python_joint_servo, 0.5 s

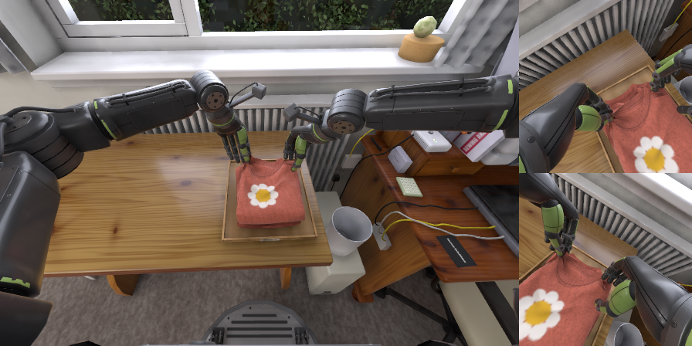R joints 114 38 -121 107 82 -44 71, 500 -91 109, -18 24 -96, 98 15 -15, 41, tips 14 19 124, 21 74 126, 4 74 126, -13 75 121, -28 77 109. L joints 90 27 -89 86 85 -73 67, 520 36 103, -40 -26 -88, -91 2 41, 0, tips 16 -43 124, 21 -53 127, 4 -49 126, -13 -47 122, -28 -49 109. Torso joints 289. Base. Head 0 49. Camera 101 -1 514, 66 0 -75, 0 -100 0
right.servo_j([1.985, 0.664, -2.108, 1.869, 1.431, -0.770, 1.242])
right.gripper.move(0.041)
right.move_thumb(0.014, 0.019, 0.124)
right.move_index(0.021, 0.074, 0.126)
right.move_middle(0.004, 0.074, 0.126)
right.move_ring(-0.013, 0.075, 0.121)
right.move_little(-0.028, 0.077, 0.109)
left.servo_j([1.576, 0.472, -1.551, 1.509, 1.479, -1.280, 1.171])
left.gripper.move(0.000)
left.move_thumb(0.016, -0.043, 0.124)
left.move_index(0.021, -0.053, 0.127)
left.move_middle(0.004, -0.049, 0.126)
left.move_ring(-0.013, -0.047, 0.122)
left.move_little(-0.028, -0.049, 0.109)
torso.move(0.289)
base.move(0.000, 0.000, 0.000)
head.move(-0.002, 0.851)

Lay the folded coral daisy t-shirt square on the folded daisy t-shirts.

right.servo_j([1.961, 0.665, -2.119, 1.882, 1.364, -0.751, 1.288])
right.move_index(0.022, 0.075, 0.126)
right.move_middle(0.004, 0.074, 0.125)
right.move_ring(-0.013, 0.075, 0.122)
right.move_little(-0.027, 0.077, 0.109)
left.move_thumb(0.022, -0.083, 0.098)
left.move_index(0.019, -0.026, 0.113)
left.move_middle(0.005, -0.035, 0.118)
left.move_little(-0.028, -0.050, 0.109)
